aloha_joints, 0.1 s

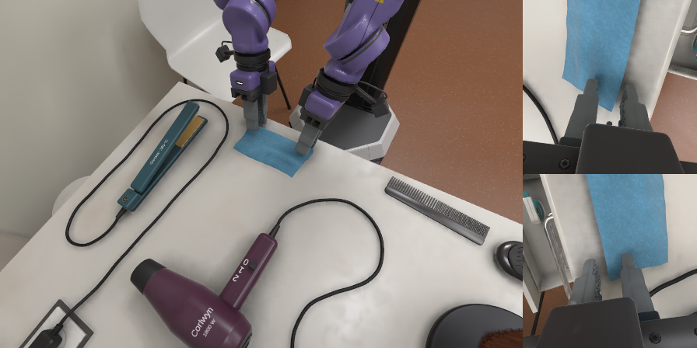R joints 95 29 63 97 -91 -60 2, 555 -67 782, 34 13 -93, 94 0 34, 24. L joints 128 -18 12 100 41 1 -111, 559 61 783, 44 -14 -89, -90 0 -44, 25. Torso joints 692. Camera 830 180 1241, -32 -32 -89, -52 84 -12
[2.242, -0.322, 0.212, 1.738, 0.708, 0.016, -1.930, 0.27, 1.662, 0.498, 1.094, 1.689, -1.595, -1.043, 0.029, 0.26, 0.692]

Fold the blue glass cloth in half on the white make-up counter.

[2.236, -0.334, 0.201, 1.723, 0.715, -0.001, -1.920, 0.23, 1.650, 0.481, 1.108, 1.626, -1.515, -1.046, -0.048, 0.26, 0.692]
